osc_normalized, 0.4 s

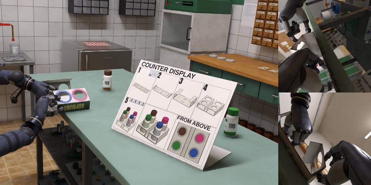R 488 -63 45, 95 31 -3, -13 50 85, 19, tips 14 23 124, 15 71 125, 6 43 74, -10 40 66, -21 39 59. L 525 83 12, 92 1 -40, 0 100 1, 20, tips 15 -22 124, 15 -71 126, 6 -43 74, -10 -40 66, -22 -39 59. Base. Camera 139 -1373 510, 47 83 -29, 88 -47 6

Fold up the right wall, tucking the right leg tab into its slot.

[-0.002, 0.027, -0.036, -0.509, -0.004, 0.015, 0.59, -0.003, -0.008, 0.000, 0.001, 0.007, 0.006, 0.000, 0.000, 0.000, 0.000, 0.000, 0.000, 0.000, 0.000, 0.000, 0.000, 0.000, 0.000, 0.000, 0.000, 0.000, 0.61, -0.005, -0.005, 0.006, 0.000, 0.000, 0.000, 0.000, 0.000, 0.000, 0.000, 0.000, 0.000, 0.000, 0.000, 0.000, 0.000, 0.000, 0.000]
